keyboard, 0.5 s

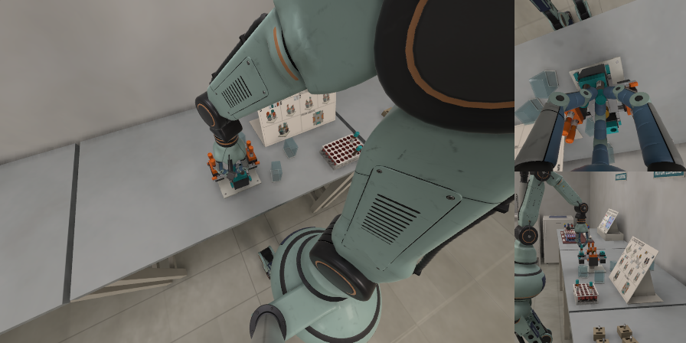R -79 492 291, -1 100 0, -93 -1 37, 10, tips 0 -13 146, 12 6 146, -11 6 146. Base. Camera 665, 0 87 50, 100 0 0

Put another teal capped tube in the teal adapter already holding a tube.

> f3 x10
